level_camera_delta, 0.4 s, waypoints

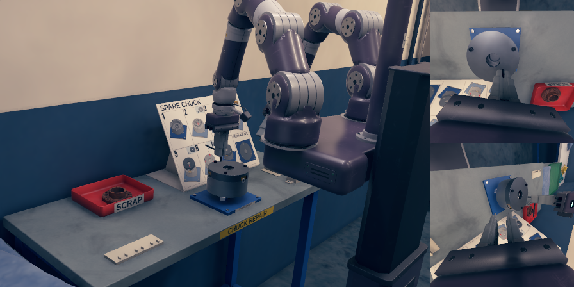R 193 436 1483, -47 71 -53, -48 -71 -52, 21. L 48 455 1347, 0 100 -1, -80 0 -61, 4. Base. Camera 616, 2 30 95, 100 -7 0

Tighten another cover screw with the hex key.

R500500500 L492501515500434501496 B501500500
